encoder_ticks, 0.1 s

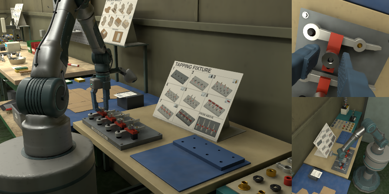R joints -38 35 106 0 39 135, 450 327 69, -1 0 -100, 99 -12 0, 35. Torso joints 226. Base. Camera -344 -984 560, 60 75 -28, 78 -63 -3
1616,2445,3258,2047,2492,3584,35,226,0,0,2048

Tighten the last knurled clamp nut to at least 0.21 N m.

1608,2450,3248,2052,2496,3235,35,225,0,0,2048
